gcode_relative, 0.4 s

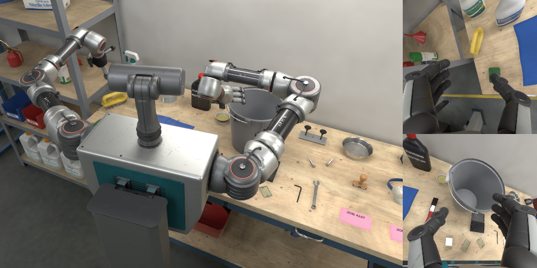R 598 -120 373, 72 -24 -65, 6 -91 40, 84, tips 0 -52 145, 23 51 147, 0 50 147, -23 50 147. L 705 570 332, 41 30 -86, -42 -78 -47, 78, tips 0 49 145, 23 -45 147, 0 -47 146, -23 -45 146. Base. Camera -566 -320 1213, 72 20 -66, 29 -96 2

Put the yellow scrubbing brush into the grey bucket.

T1 G91 G1 X0.0 Y0.0 Z0.0 A0.0 B0.0 C0.0 S84.4
T2 G91 G1 X0.0 Y0.0 Z0.0 A0.0 B0.0 C0.0 S74.2
T2 M100 (thumb) 0.0 0.9 0.0
T2 M100 (index) 0.0 -2.5 0.0
T2 M100 (middle) 0.0 0.1 -0.3
T2 M100 (ring) 0.0 -2.6 0.2
M100 (base) 3.1 21.3 -1.3
